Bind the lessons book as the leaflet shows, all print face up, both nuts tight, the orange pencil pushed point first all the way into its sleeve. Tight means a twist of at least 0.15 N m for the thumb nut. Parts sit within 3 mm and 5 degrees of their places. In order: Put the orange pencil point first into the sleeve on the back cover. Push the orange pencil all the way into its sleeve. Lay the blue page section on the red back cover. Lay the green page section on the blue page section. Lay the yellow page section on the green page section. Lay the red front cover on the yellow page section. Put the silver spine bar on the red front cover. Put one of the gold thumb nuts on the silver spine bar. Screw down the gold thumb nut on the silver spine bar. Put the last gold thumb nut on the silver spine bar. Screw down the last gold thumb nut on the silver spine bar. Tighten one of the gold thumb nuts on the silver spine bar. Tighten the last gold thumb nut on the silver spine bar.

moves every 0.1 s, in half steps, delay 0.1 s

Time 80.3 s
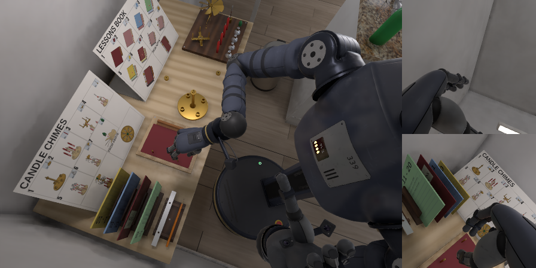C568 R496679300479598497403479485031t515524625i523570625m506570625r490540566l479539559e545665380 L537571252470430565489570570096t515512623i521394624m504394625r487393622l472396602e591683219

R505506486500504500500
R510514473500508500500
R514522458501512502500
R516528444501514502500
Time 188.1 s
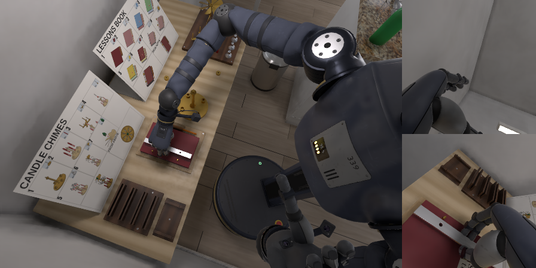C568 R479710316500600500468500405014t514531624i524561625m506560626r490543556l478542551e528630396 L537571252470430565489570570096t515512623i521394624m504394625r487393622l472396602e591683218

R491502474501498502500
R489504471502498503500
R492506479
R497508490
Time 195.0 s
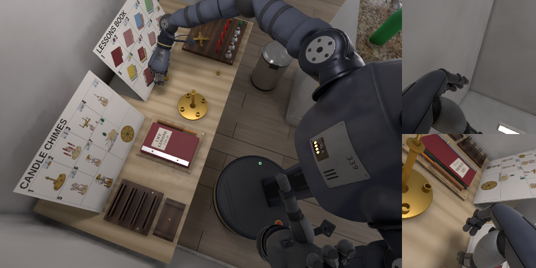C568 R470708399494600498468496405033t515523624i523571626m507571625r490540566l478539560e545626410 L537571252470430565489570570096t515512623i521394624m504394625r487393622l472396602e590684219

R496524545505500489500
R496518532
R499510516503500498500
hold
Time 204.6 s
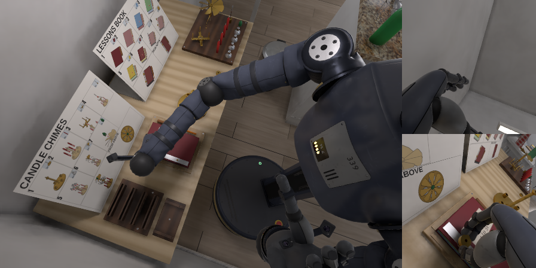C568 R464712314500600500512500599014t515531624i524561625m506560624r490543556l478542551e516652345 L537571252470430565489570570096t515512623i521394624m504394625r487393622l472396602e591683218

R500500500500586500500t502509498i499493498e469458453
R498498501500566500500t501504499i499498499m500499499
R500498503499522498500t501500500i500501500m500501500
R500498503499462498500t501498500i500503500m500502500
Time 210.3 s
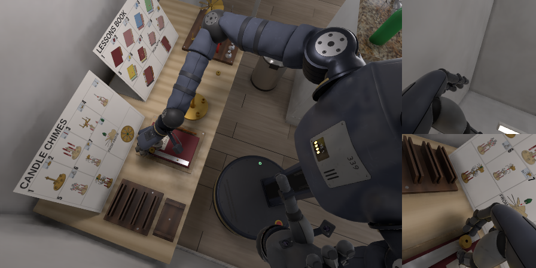C568 R464712314500600500407500464028t515525624i524568625m506569625r490540566l478539559e520628388 L537571252470430565489570570096t515512623i521394624m504394625r487393622l472396602e591683218

Rt500503500i500497500m500497500
Rt501506498i500498499m500499499r500500499l500501499
Rt502513495i499497498m500496497r500500497l501501498
Rt502519494i499493498m499493497l501501497
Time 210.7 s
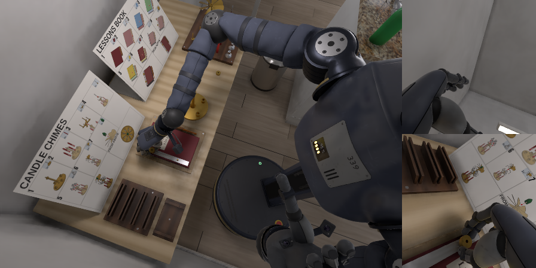C568 R464712314500600500407500464016t515532624i524562625m506563624r490540565l479539558e520628388 L537571252470430565489570570096t515512623i521394624m504394625r487393622l472396602e591683218

Rt501514496i499494498r500500497
Rt501511497i499495499m500496499r500500497l500500498
R498500501t501513496i499494498m500495498r500500497l500500498
Rt501510497i499496499m500497499r500500497l500500498
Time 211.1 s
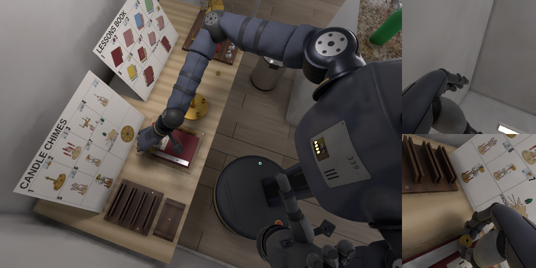C568 R464712314500600500407500464014t515532623i523562625m506562624r490540561l479540555e520628388 L537571252470430565489570570096t515512623i521394624m504394625r487393622l472396602e591683218

Rt501513496i499495498m500496498r500500497l500501498
Rt501515495i499494498m500495498l500501498
Rt502517495i499493498m500494498r500501498l500501498
R497500500500522500500t501514496i499494499m500495499r500501498l500501498
R499500498500564500500t501515495i499493498m500495498e492530471
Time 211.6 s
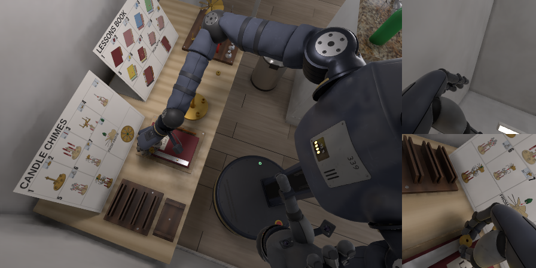C568 R464712314500600500405500469014t515533624i524562625m506562624r490541558l478541552e520629387 L537571252470430565489570570096t515512623i521394624m504394625r487393622l472396602e591683218

R499500498500598500500t501517494m500495498r499501499l500501499
R499500498500612500500t502518494i498491497m500493498e477546430
R499500498500614500500r500502499
R500500500502614499500
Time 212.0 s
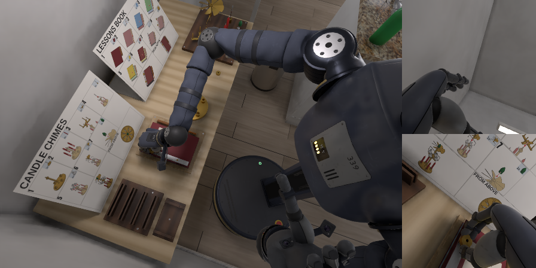C568 R464712314500600499410500544013t514533624i523561625m506562624r490542556l478542551e516639375 L537571252470430565489570570096t515512623i521394624m504394625r487393622l472396602e591683219

R500500500502614499500e482540407
R500500500502614499500
R502500499502614499500
R503500500502612499500e494518410
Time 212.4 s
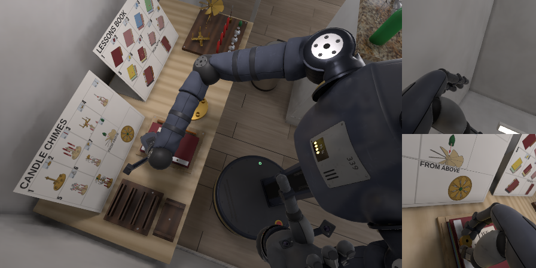C568 R464712314500600499473501596013t514533624i523561625m506562625r490543556l478542551e514647355 L537571252470430565489570571096t515512623i521394624m504394625r487393622l472396602e591684219

R503498500500612500500
R502498499500612500500
R503500498502590499500t501510497i499495498m500496498e493492436
R503500498502546499500t500501500i500499500m500499500
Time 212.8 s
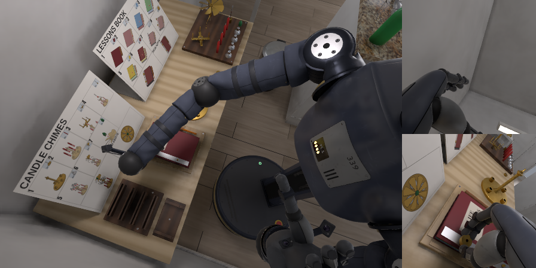C568 R464712314500600500548500588014t515533624i523562625m506562625r490543556l478542551e512647339 L537571252470430565489570570096t515512623i521394624m504394625r487393622l472396602e591683218

R502500499500490500500t499498500i500501500m500501500
R502500499498434501500t499497500i500502500m500503500
R501500502498400501500t500496500i499503500m500504500e504502571
R500500503500388500500t500494500i500505500m500506500r500499502l500499501
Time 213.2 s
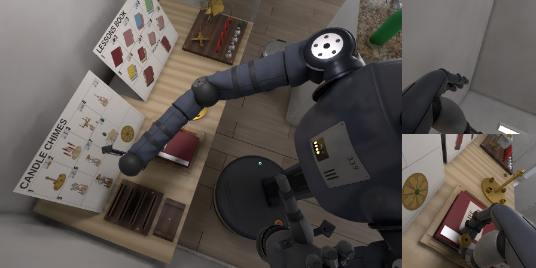C568 R464712314500600500514500599020t514530624i524565625m506565625r490543556l478542551e513647346 L537571252470430565489570570096t515512623i521394624m504394625r487393622l472396602e591683218

R498502501500388500500i500505500r500499504l500498503
R500502500500388500500t501496500i500503500l501498506e505476588
R501500502500388500500i500501500r500499506l500499504
R501498502500390500500l500500502e511462591
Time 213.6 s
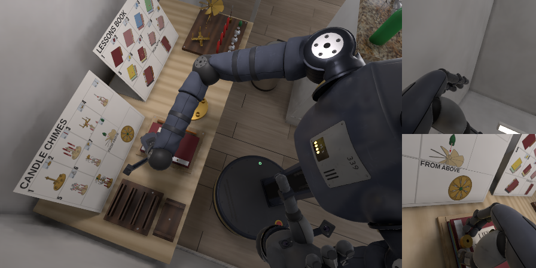C568 R464712314500600500436500576030t515524624i523569625m506569625r490541561l478540556e514643365 L537571252470430565489570570096t515512623i521394624m504394625r487393622l472396602e591683218

R501500502500390500500r500499505l500500502
R500500500500390500500r499500502e522458585
R500500500498388501500r500500502
R498498501497388500500r500500501l500500501e519446568
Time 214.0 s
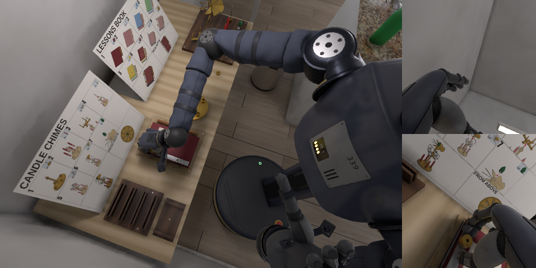C568 R464713314500600501400500504030t515524624i524569625m506569625r490541565l478540558e518634382 L537571252470430565489570570096t515512623i521394624m504394625r487393622l472396602e591683218

R500496503497410500500
R497494502498454501500
R497498500
Rl501499501
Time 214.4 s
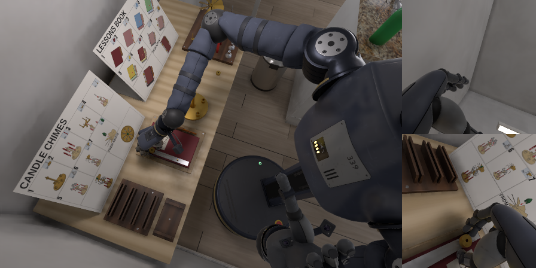C568 R464712314500600501407500463030t515524624i524569625m506569625r490541566l478540559e520628388 L537571252470430565489570570096t515512623i521394624m504394625r487393622l472396602e591683218

R497500500t500506500i500493500m501493500
Rt500504500i500496500m501497500
Rt500507499i500497499m500498499r500500499l500500499
R498500501t500503500i500495500m500495500r499500500l501500500
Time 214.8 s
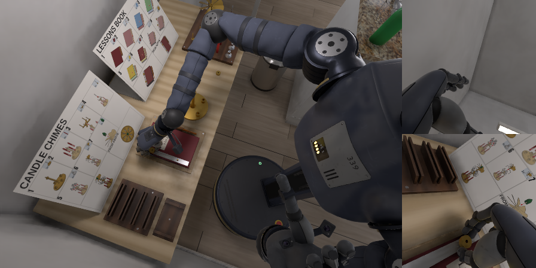C568 R464712314500600500407500464021t515529624i524565625m507566625r490540566l479539559e520628388 L537571252470430565489570570096t515512623i521394624m504394625r487393622l472396602e591683218

Ri500496501m500496501l500500501
Rt500497501r500500501l500500501
Rt500502500i500499500m500499500
Rt501510498i499496498m499496498r500500498l500500498
Rt501518495i499493497m499493496r500500497l501500497
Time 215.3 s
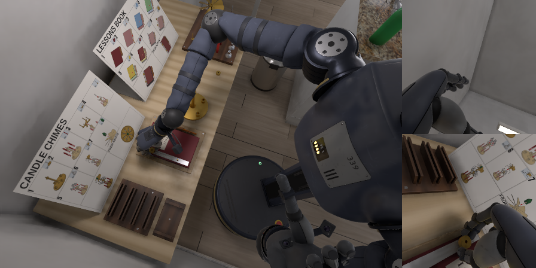C568 R464712314500600500407500464017t515530624i524561626m506562625r490540566l479539560e520628388 L537571252470430565489570570096t515512623i521394624m504394625r487393622l472396602e591683218

Rt501519494i499492497m499492496r500500497
R499500498t501516495i499492497m500492497r500500497l501501497
Rr500500497
Rt501516495i498492498r500500497l500500498
Rr500500497l500500498
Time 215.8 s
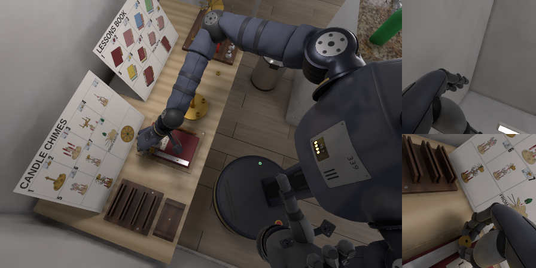C568 R464712314500600500407500464013t516531624i524560625m506560624r490540562l479540555e520628388 L537571252470430565489570570096t515512623i521394624m504394625r487393622l472396602e591683218

Rt501518494i498491497l500500498
Rt501519493r500501497l500501498
Rl500501498
R500500500500520500500r500501498
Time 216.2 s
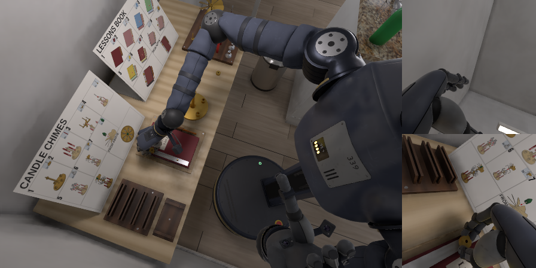C568 R464712314500600500407500464013t515531624i523560625m506560625r490541558l478541552e520628388 L537571252470430565489570570096t515512623i521394624m504394625r487393622l472396602e591683218

R499500498499564498500
R499500498499598498500t501518494m500492497r500501499l500501499e484542450
R500500500500612500500
R500500500501614502500
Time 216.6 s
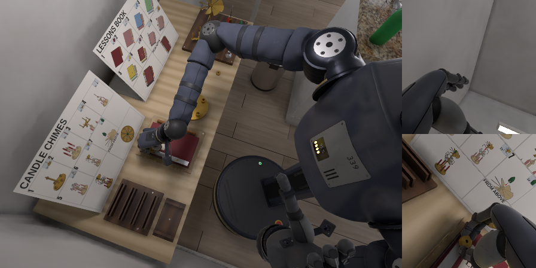C568 R464712314500600499403500525013t514531624i523560625m506560625r490542557l478542551e517636379 L537571252470430565489570570096t515512623i521394624m504394625r487393622l472396602e591684219

R500500500503612500500t503518494r499501499e477540410
R500498500502612499500
R500498500502614499500
R500500500502614499500e491528405
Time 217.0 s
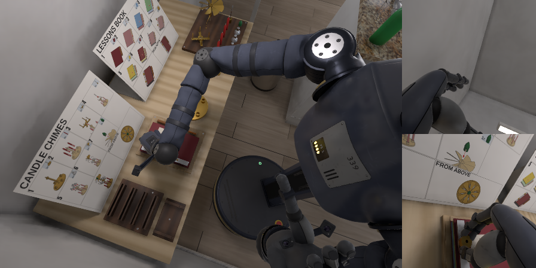C568 R464712314500600499453500588013t513532624i523560625m506561625r490543556l478542551e514645360 L537571252470430565489570570096t515512623i521394624m504394625r487393622l472396602e591683219

R502500499500612500500t505518494
R502498499500612500500
R501498502500612500500
R503500500502590499500t502510497i499495498m500495498e493492439
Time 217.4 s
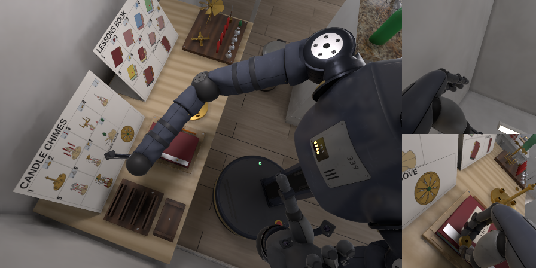C568 R464712314500600500534500594013t515531624i524560625m506560625r490543556l478542551e513648342 L537571252470430565489570570096t515512623i521394624m504394625r487393622l472396602e591683219

R502500499502546499500t499501500i500499500m500499500
R500498500500490500500t499499500i500501500m500502500
R500498500498436501500t499498500i500502500m500503500
R500500500498402501500t499497500i500503500m500504500
